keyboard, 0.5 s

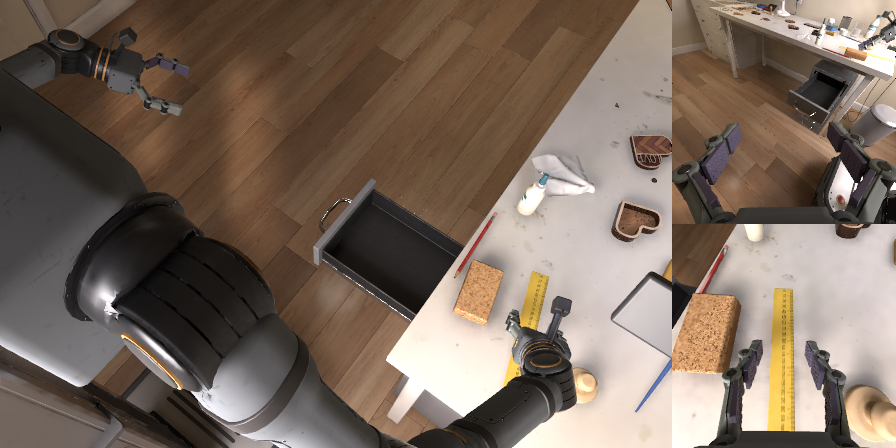R 373 977 309, 25 76 61, 93 0 -37, 57. L -292 902 778, 91 42 -4, 2 -14 -99, 106. Camera 1747, 2 89 46, 100 -2 0

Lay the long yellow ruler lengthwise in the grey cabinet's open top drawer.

R> f8 w1 q1 x7
